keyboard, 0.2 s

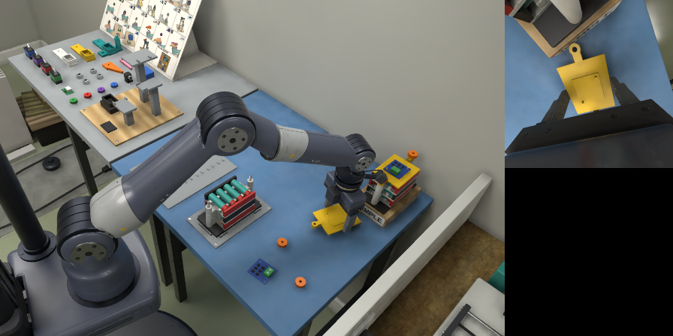R 262 857 711, 0 100 0, 42 0 -91, 79. Base. Camera 878, 3 70 72, 100 -4 0

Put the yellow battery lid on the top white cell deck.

> a17 r40 s9 q1 x10
